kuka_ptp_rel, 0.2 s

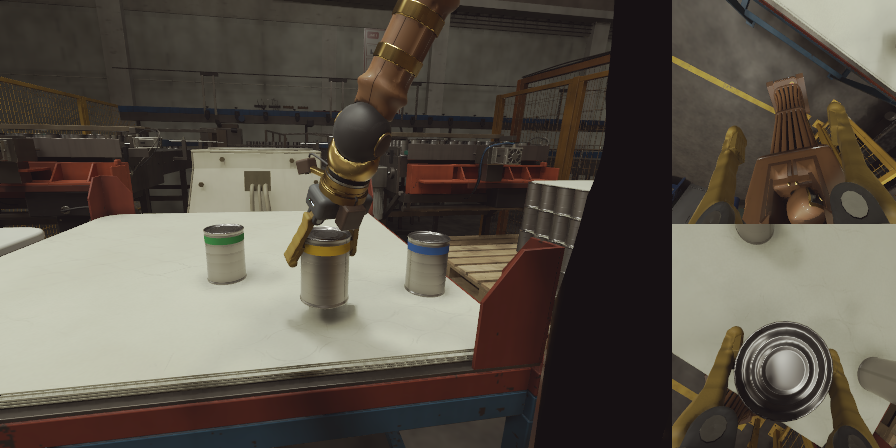R joints 148 36 -14 118 51 16 -68, 452 -461 140, 44 -18 -88, -39 -92 -1, 94. L joints 149 -9 45 78 -17 -74 49, 429 -46 376, 0 0 -100, 0 -100 0, 100. Torso joints 630. Camera 148 -76 308, 57 -79 -24, -81 -59 1

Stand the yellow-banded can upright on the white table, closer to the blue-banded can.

R: PTP_REL {A1 3.54, A2 5.08, A3 -4.98, A4 0.76, A5 -3.19, A6 1.74, A7 -0.08}
R: GRIP(84.4)
L: PTP_REL {A1 -0.05, A2 0.00, A3 -0.02, A4 -0.02, A5 -0.02, A6 0.02, A7 -0.02}
